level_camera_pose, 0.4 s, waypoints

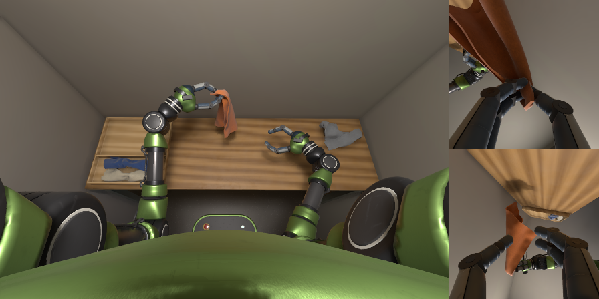R 194 732 379, -87 34 35, -24 32 -92, 35, tips 0 -26 145, 12 25 147, -12 26 147. L -24 552 458, 93 20 30, -14 -56 82, 0, tips 0 7 145, 12 -2 146, -12 -3 148. Base. Head 0 66. Camera 918, 0 91 41, 100 0 0
R548683345413534535476532408035t500500500i500500500m500500500 L494638364593520530486444582000t500500500i500500500m500500500 B500500500 E500500

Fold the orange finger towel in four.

R546682344415541533485541410035i500500501 Lt500472482i500521488m500525485
